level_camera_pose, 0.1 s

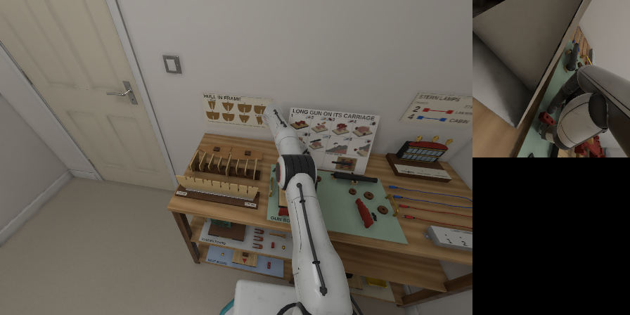R 286 724 680, -7 94 -33, 98 0 -19, 11, tips 21 43 177, 22 89 178, 9 62 105, -14 57 93, -31 55 85. Base. Camera 1538, 0 70 72, 100 0 0
R571681420493594467598500481011t500500500i500500500m500500500r500500500l500500500 B500500500

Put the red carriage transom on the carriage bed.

R571681420493594467598500481009t500502500i500498500l500501500
